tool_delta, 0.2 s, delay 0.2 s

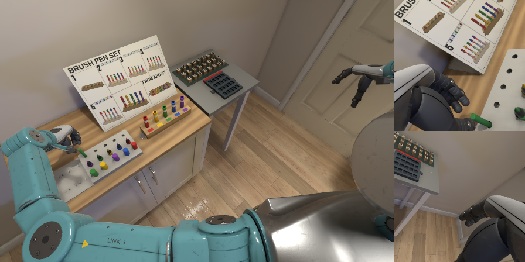R 558 440 492, 0 100 0, -10 0 99, 96, tips 15 -12 123, 21 106 124, 4 106 125. L -419 633 346, 0 100 0, 18 0 -98, 19, tips 15 -30 124, 24 -63 125, 7 -64 126. Base. Camera 742, 5 82 56, 100 -6 0

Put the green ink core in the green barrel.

R500500500 L500499519500500500499t500500500i499499500m500500500 B500500500
